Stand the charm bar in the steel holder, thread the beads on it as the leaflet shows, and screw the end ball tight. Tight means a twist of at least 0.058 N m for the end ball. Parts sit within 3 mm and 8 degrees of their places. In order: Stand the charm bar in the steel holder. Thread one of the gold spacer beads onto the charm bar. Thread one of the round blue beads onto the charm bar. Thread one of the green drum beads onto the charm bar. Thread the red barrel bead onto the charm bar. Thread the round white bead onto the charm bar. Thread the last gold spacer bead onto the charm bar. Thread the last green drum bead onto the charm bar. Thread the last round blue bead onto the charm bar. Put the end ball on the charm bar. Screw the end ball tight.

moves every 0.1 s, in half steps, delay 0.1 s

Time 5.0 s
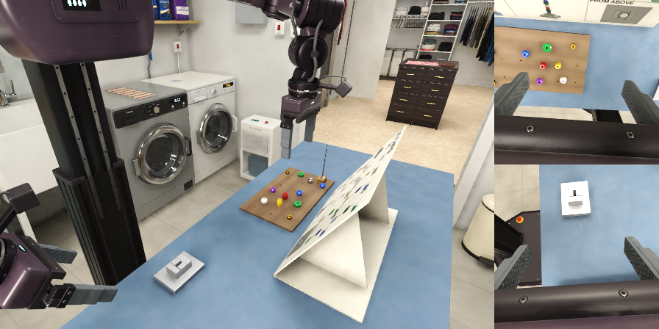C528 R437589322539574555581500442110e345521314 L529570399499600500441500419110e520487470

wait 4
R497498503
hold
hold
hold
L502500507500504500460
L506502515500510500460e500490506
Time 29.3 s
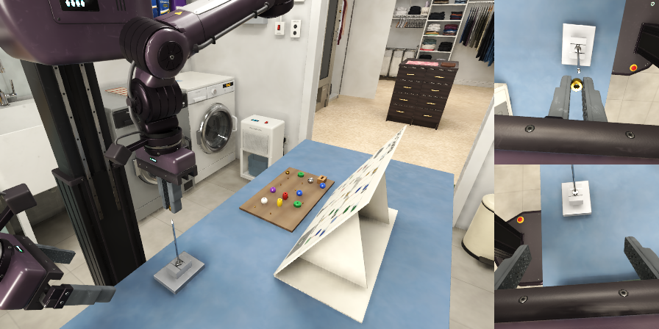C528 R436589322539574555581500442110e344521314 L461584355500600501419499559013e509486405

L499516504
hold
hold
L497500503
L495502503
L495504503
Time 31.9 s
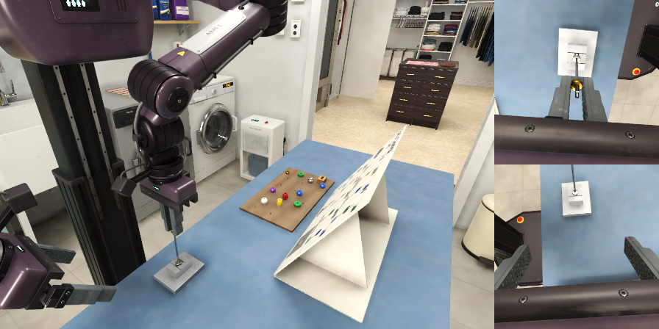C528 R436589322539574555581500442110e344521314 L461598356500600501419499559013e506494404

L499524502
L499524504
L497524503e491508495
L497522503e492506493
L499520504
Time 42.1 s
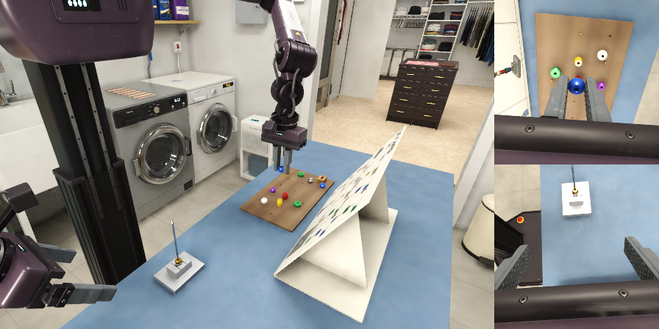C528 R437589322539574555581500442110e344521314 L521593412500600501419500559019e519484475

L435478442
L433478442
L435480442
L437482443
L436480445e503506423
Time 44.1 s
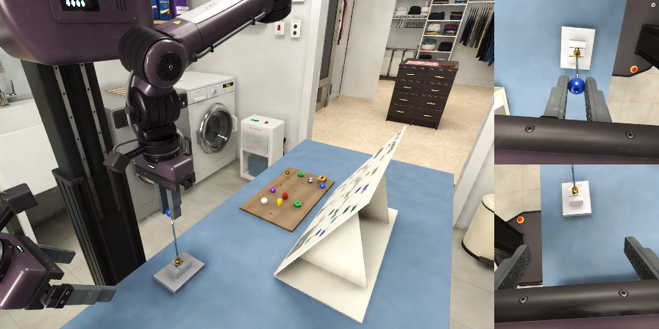C528 R436589322539574555581500442110e344521314 L461587355500600501419500559019e507488404

hold
hold
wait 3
L501498504
hold
L499500504
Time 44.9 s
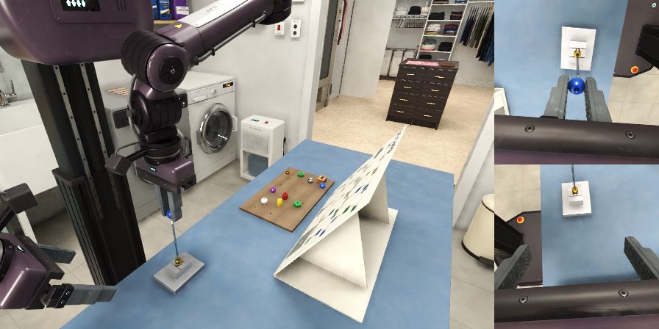C528 R436589322539574555581500442110e344521314 L461587355500600501419500559019e507489404

hold
hold
L499500504
L496502505
L496502505
L499502504
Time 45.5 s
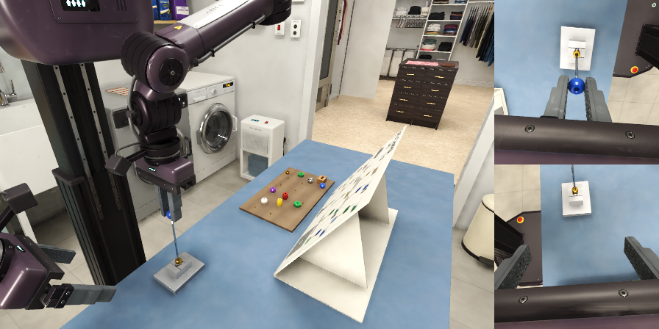C528 R436589322539574555581500442110e344521314 L460588356500600501419500559019e507489404

L499504504
L499504504
L499506502
L501506503
L501506503
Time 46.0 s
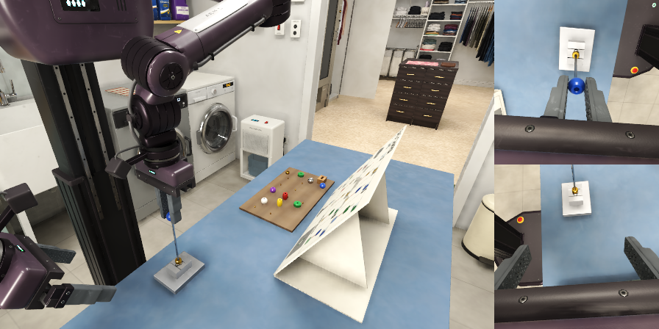C528 R436589322539574555581500442110e344521314 L460589356500600501419500559019e507490404

L501508503e499498497
L501510503
L501510503
L501514503
L501516503
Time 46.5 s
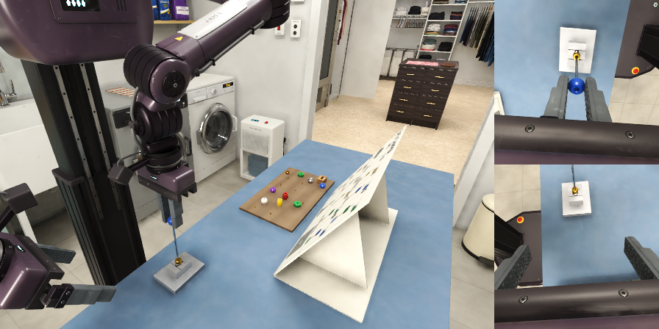C528 R436589322539574555581500442110e344521314 L461592356500600501419500559019e507490404

L501520503
L499522504
L499522504
L499522502
L499522502
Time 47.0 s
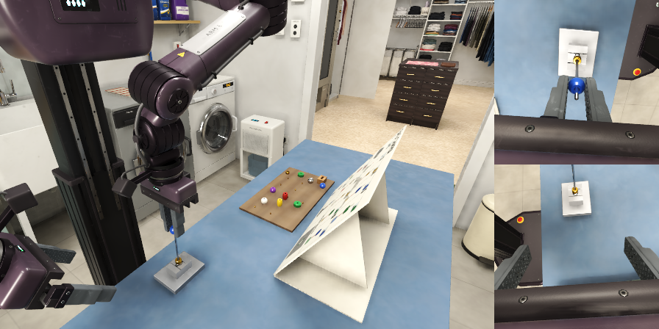C528 R436589322539574555581500442110e344521314 L461598356500600501419500559019e505494404

L499522502
L499522502
L499524504
L499524504
L501522503
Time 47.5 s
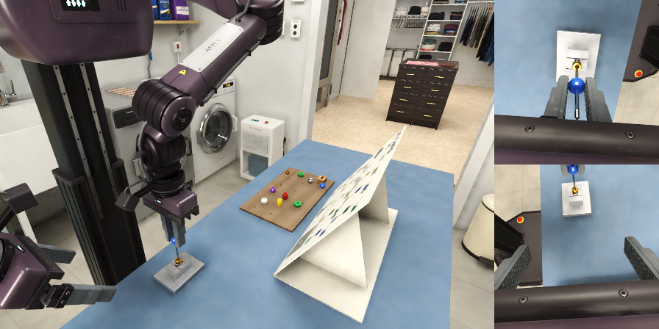C528 R436589322539574555581500442110e344521314 L461605356500600501419500559019e504498403

L501516503
L499510502
L499504502
hold
hold
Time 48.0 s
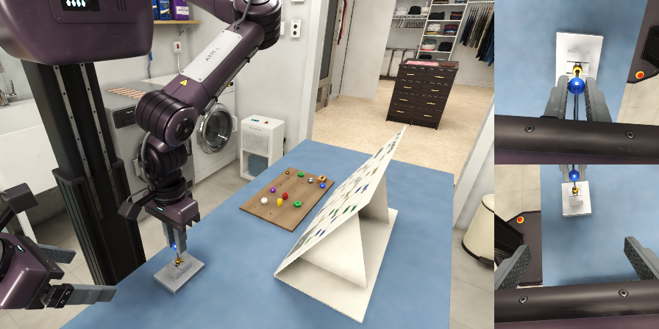C528 R436589322539574555581500442110e344521314 L461608355500600501419500559019e502500403

L499500502500500500518
hold
hold
hold
hold
hold
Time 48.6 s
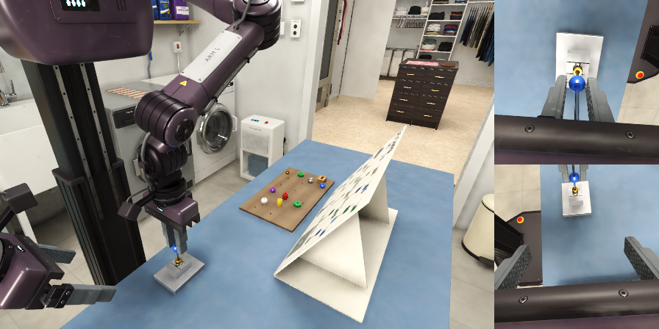C528 R436589322539574555581500442110e344521314 L461609355500600501419500559030e502500403

hold
hold
hold
hold
L505492510
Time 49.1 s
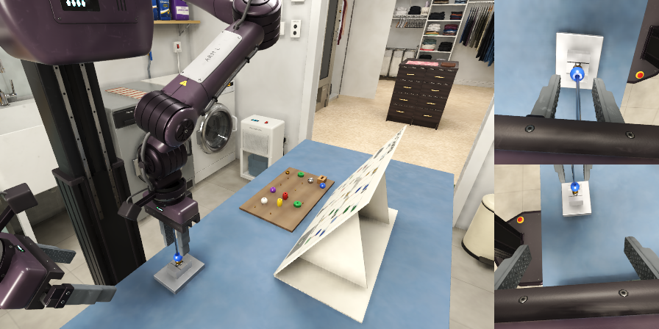C528 R436589322539574555581500442110e344521314 L461609355500600501419500559037e502500403

L510484520e516484509
L520474530e525476519
L525468538e532474530
L537464548e540470543
L544466557e544470552
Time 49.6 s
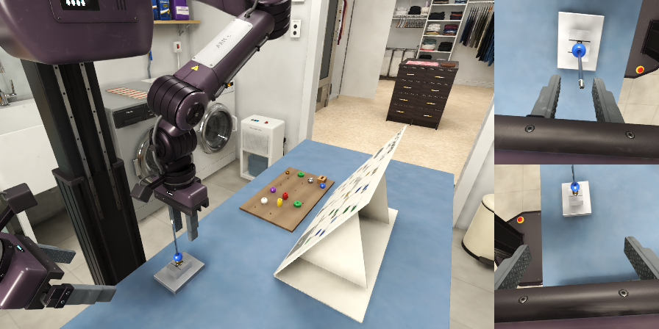C528 R436589322539574555581500442110e344521314 L466603362500600501419500559037e508495408

L552476559e541474560
L557490557e536478563
L562500554e530480561
L565506551e525482559
L568508550
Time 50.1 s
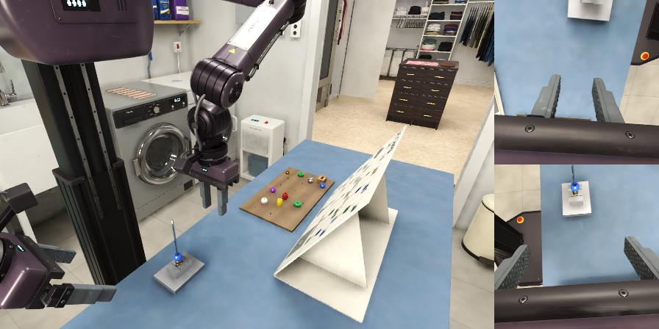C528 R436589322539574555581500442110e344521314 L481599377500600501419500559037e518488424

L568506548
L568508550
L570508551
L570508549e507496561
L569508546e503502560
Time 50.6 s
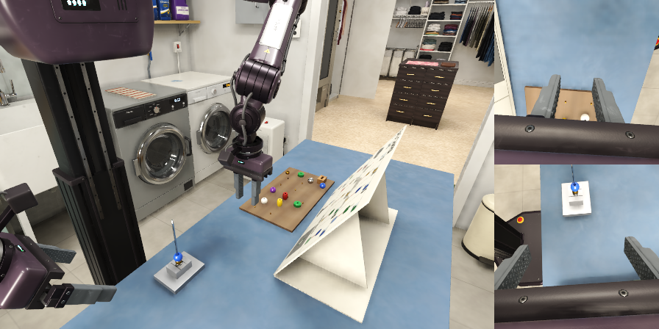C528 R436589322539574555581500442110e344521314 L500601390500600501419499559037e523485442

L566508549
L565508551e497502558
L566506554e494504561
L566508556
L565510553
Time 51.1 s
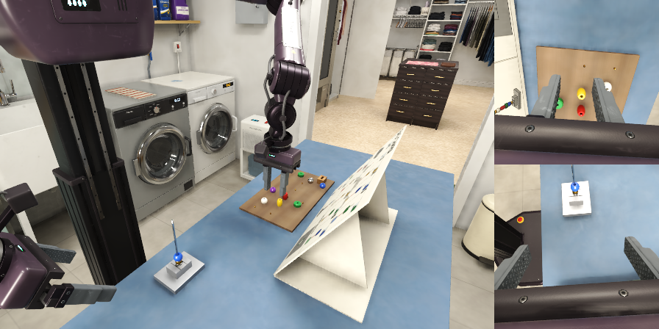C528 R436589322539574555581500442110e344521314 L519604404500600501419499559037e523485459

L564516549
L559528543e492516523
L552540539e493528508
L537546529
L520546517
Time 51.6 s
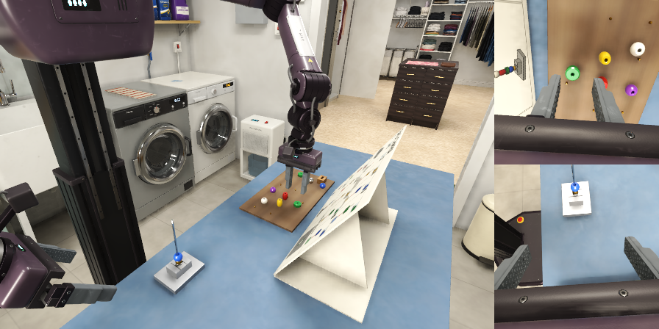C528 R437589322539574555581500442110e344521314 L535612416500600501419499559037e521488466

L506538506
L498528499
L497514501
hold
hold
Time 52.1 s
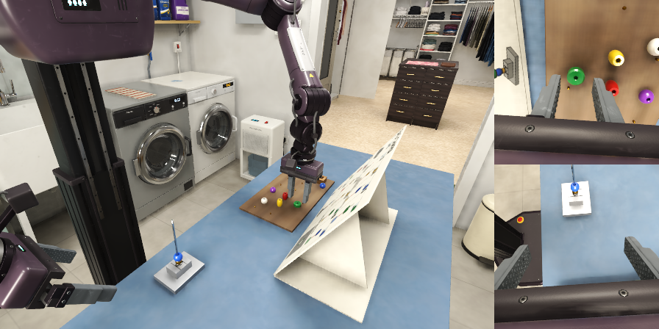C528 R437589322539574555581500442110e344521314 L537620417500600501419499559037e520493463

hold
hold
hold
L498498499
L499500497
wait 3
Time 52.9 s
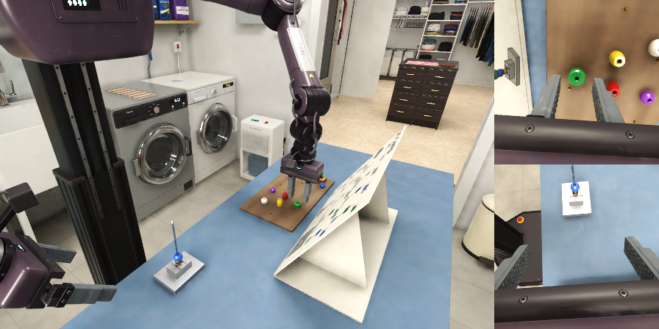C528 R436589322539574555581500442110e344521314 L537620416500600501419500559037e520493463

L497508503
L499520504
L499524502
L500522500
L498512499
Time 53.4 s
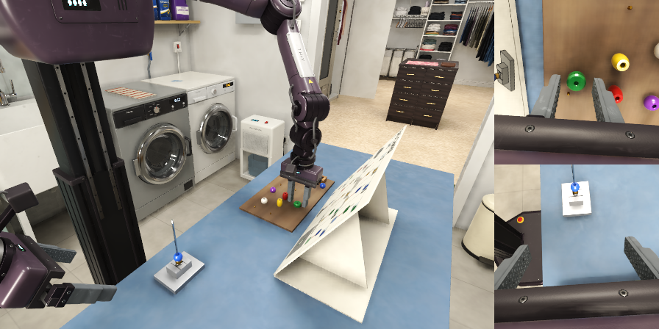C528 R436589322539574555581500442110e344521314 L537624417500600501419499559037e520495461

hold
L499498502
hold
hold
hold
L499498502500500500497
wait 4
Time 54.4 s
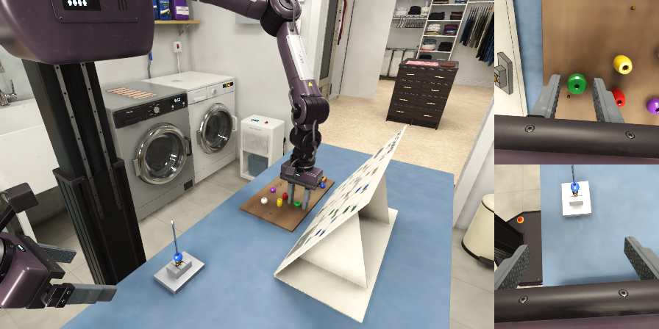C528 R436589322539574555581500442110e344521314 L537625417500600501419499559037e520497460

L497500501500500500497
hold
L497498501500500500497
L500498500
L500498500500500500497
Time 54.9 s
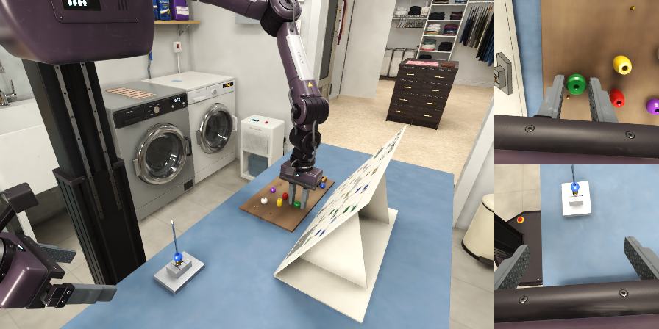C528 R436589322539574555581500442110e344521314 L537625417500600501419499559028e520497460

hold
L497500501498500499497
hold
L499498504500500500497
hold
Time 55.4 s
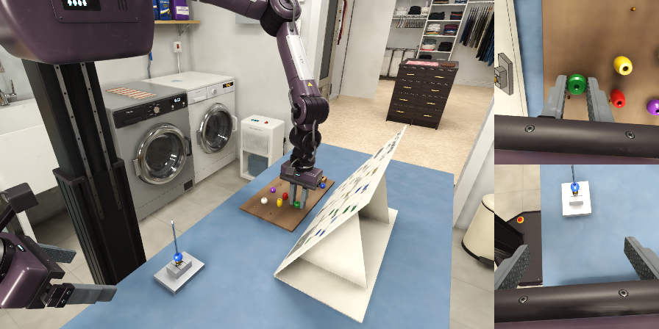C528 R436589322539574555581500442110e344521314 L537625416500600500419500559023e520497461

hold
hold
hold
L498486499
L498472499
L500458500
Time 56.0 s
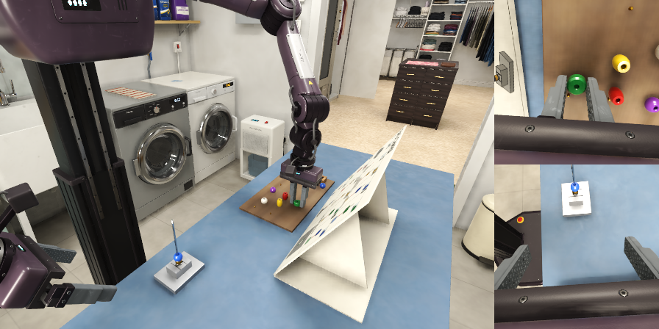C528 R437589322539574555581500442110e344521314 L537623416500600501419500559022e520496461

L496446501e508464515
L487432494
L476424484
L465426472
L455436464
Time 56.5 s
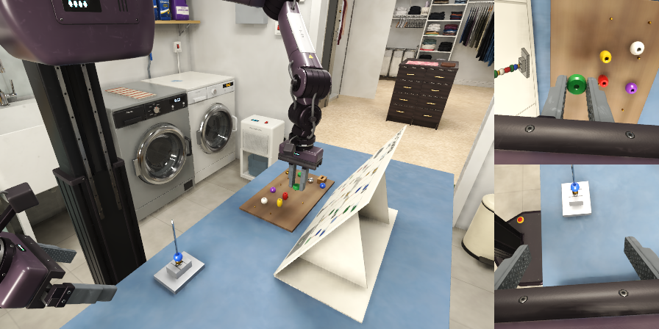C528 R437589322539574555581500442110e344521314 L533606414500600500419500559022e521487467

L447448457
L439460454
L434468451
L431474447e509498448
L429478449
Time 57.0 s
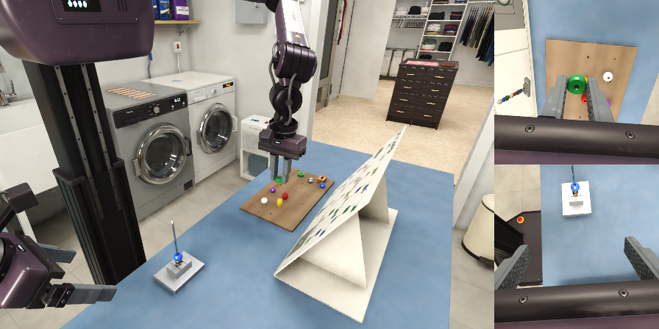C528 R436589322539574555581500442110e344521314 L518594401500600500419500559022e522483464

L429478449
L430478451
L432476452
L432476452
L432476452e496504431
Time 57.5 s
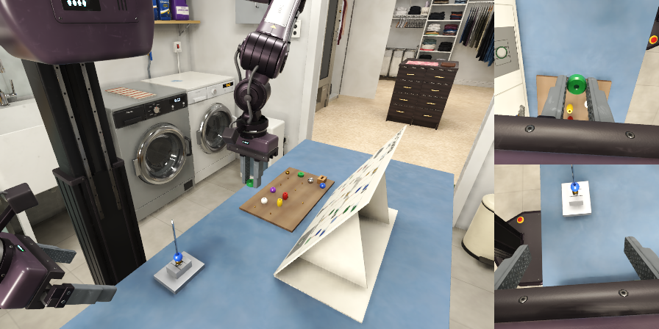C528 R436589322539574555581500442110e344521314 L499588387500600501419500559022e523485450

L432478450e492498423
L433478448
L433476448
L434476451e478492421
L434478451e472482415
